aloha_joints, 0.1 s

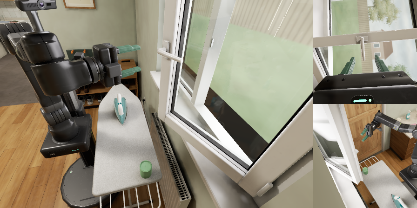R joints -32 18 57 88 84 15, 359 442 1530, -43 90 0, 0 0 100, 60. Torso joints 542. Camera 812 383 1704, -76 22 -62, 25 97 4
[-0.552, 0.310, 0.991, 1.537, 1.463, 0.270, 0.54, 0.542]

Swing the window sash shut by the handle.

[-0.634, 0.365, 0.923, 1.496, 1.391, 0.293, 0.54, 0.542]
